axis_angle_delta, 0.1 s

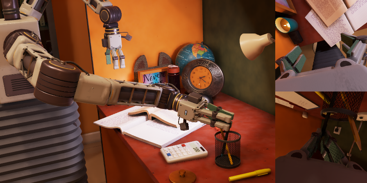R 591 -648 910, 57 -79 -22, 82 56 8, 10. L 430 -11 989, 0 0 -100, 0 -100 0, 112. Camera 35 -1481 1318, 30 91 -29, 94 -34 -8

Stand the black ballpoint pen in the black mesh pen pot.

right position: 0.0 0.4 -1.5; rotation: 0.77 0.46 0.43 0.2; gripper: 0.0
left position: 0.0 0.0 0.0
